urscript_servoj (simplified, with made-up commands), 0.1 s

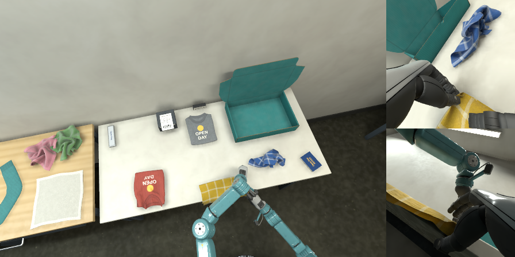R joints 30 16 -28 114 -4 -3 23, 620 -39 -4, 80 52 -31, 26 17 95, 62, tips 15 8 124, 21 85 126, 4 86 125. L joints 105 2 -66 67 52 -78 35, 702 -48 24, 0 0 -100, -91 41 0, 0, tips 14 -38 126, 21 -50 125, 5 -49 126. Torso joints 72. Base. Camera 441 221 1344, 43 -3 -90, -18 -98 -5
right: servoj([0.5176, 0.2852, -0.4805, 1.9975, -0.0641, -0.0609, 0.3946])
right: rq_move(90)
right: set_thumb([0.015, 0.008, 0.124])
right: set_index([0.021, 0.085, 0.126])
right: set_middle([0.004, 0.086, 0.125])
left: servoj([1.8357, 0.0436, -1.1545, 1.1740, 0.9088, -1.3617, 0.6091])
left: rq_move(255)
left: set_thumb([0.014, -0.038, 0.126])
left: set_index([0.021, -0.050, 0.125])
left: set_middle([0.005, -0.049, 0.126])
set_torso([0.072])
set_base([0.000, 0.000, 0.0000])

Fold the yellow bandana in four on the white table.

right: servoj([0.5174, 0.2895, -0.4799, 2.0191, -0.0617, -0.0801, 0.3959])
right: set_middle([0.005, 0.086, 0.126])
left: set_thumb([0.016, -0.053, 0.121])
left: set_index([0.020, -0.041, 0.122])
left: set_middle([0.005, -0.046, 0.124])
